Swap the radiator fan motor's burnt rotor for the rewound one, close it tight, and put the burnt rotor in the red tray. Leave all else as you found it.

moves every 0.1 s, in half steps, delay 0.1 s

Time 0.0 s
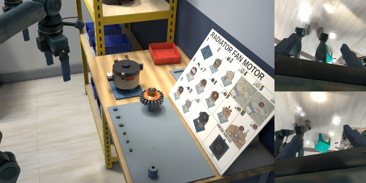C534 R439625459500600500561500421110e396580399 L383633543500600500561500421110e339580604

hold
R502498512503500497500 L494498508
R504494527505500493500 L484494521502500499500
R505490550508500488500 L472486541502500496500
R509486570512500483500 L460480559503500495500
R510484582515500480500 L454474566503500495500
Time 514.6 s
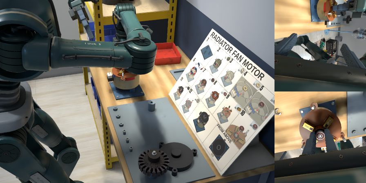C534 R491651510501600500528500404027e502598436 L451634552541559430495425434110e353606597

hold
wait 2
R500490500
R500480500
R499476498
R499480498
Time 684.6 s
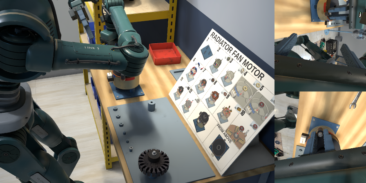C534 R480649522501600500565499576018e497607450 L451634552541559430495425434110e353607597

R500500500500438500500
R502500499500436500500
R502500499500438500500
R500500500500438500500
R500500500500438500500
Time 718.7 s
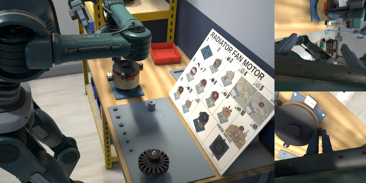C534 R480649522500600501413500549010e500595449 L451634552541559430495425434110e353607597

R500500500500582500500
R500500500500580500500
R500500500500580500500
R500500500500580500500
R499500498500580500500
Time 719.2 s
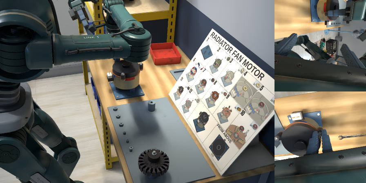C534 R481649522501600501469500595010e499596449 L451634552541559430495425434110e354607597

R499500498500580500500
R499500498501580502500
R500500500501580502500
R500500500500580500500
R500500500500570500500
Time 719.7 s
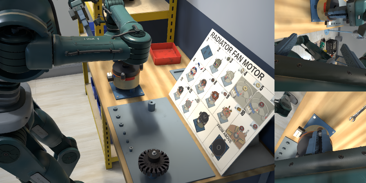C534 R481649522501600500542499591010e499598449 L451634552541559430495425434110e353607597

R500500500500542500500
hold
hold
R500500500500500500508
hold
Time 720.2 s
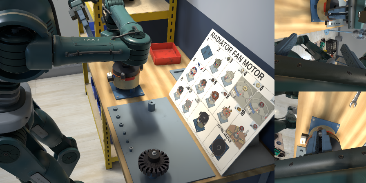C534 R481649522501600500570499572010e499598449 L451634552541559430495425434110e353607597

hold
hold
hold
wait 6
R500500500500492500500
R500500500500470500500
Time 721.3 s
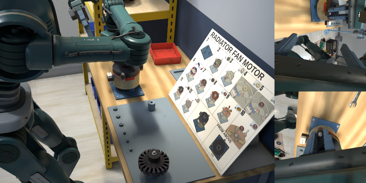C534 R481649522501600500569499572018e499598449 L451634552541559430495425434110e353607597

R500500500500448500500
R500500500500438500500
R500500500500438500500
R500500500500438500500
R498500501500438500500
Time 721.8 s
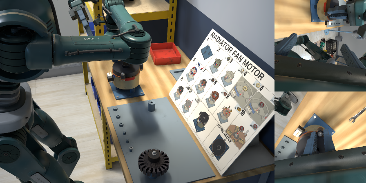C534 R481649522501600500527500596018e499597449 L451634552541559430495425434110e353607597

R498500501500438500500
R498500501500438500500
R500500500500438500500
R500500500500438500500
R500500500500438500500
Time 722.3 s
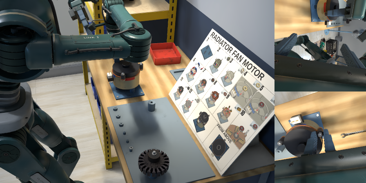C534 R480649522501600501469500595018e499596449 L451634552541559430495425434110e353607597

R501500502500438500500
R503500500500438500500
R500500500500438500500
R500500500500438500500
R500500500500438500500
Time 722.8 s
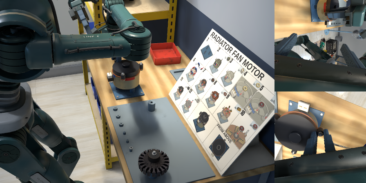C534 R480649522500600501422500563018e500595449 L451634552541559430495425434110e353607597

R500500500500438500500
R500500500500438500500
R500500500500438500500
R500500500500440500500
R500500500500438500500
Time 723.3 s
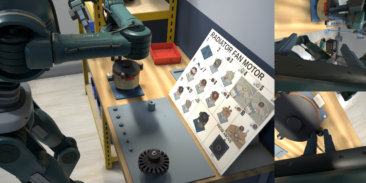C534 R480649522500600501400500509018e500594449 L451634552541559430495425434110e353607597

R500500500500438500500
R500500500500438500500
R500500500500438500500
R500500500500438500500
R500500500500438500500
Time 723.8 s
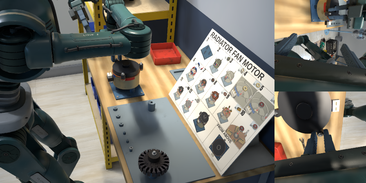C534 R480649522500600500412500453018e500593449 L451634552541559430495425434110e353607597

R500500500500446500500
R500500500500470500500
hold
hold
hold
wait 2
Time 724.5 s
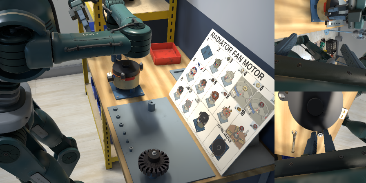C534 R480649522500600500430500428018e500592449 L451634552541559430495425434110e353607597

hold
R499500498500500500495
hold
R500500500500500500496
hold
R500500500500500500497
hold
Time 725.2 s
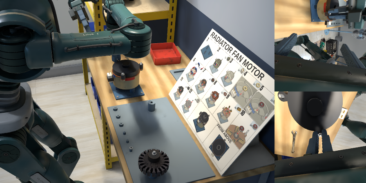C534 R480649522500600500430500428010e500592449 L451634552541559430495425434110e353607597

hold
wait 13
R500500500500510500500
R498500501500540500500
R498500501500566500500
R498500501500578500500
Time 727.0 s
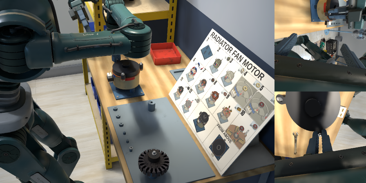C534 R480649522500600500422500438010e500593449 L451634552541559430495425434110e353607597

R498500501500580500500
R500500500500580500500
R500500500500580500500
R500500500500580500500
R500500500500580500500
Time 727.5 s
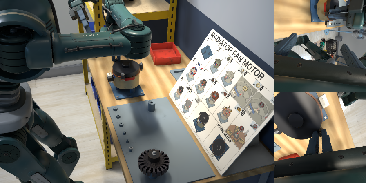C534 R480649522500600500400500506010e500593449 L451634552541559430495425434110e353607597

R498500501500582500500
R500500503500580500500
R501500502502580499500
R501500502502580499500
R500500500500580500500
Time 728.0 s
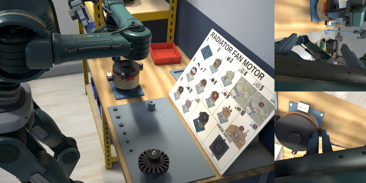C534 R480649522500600500431500573010e500594449 L451634552541559430495425434110e353607597

R500500500500580500500
R500500500500582500500
R500500500500580500500
R500500500500580500500
R500500500502580499500
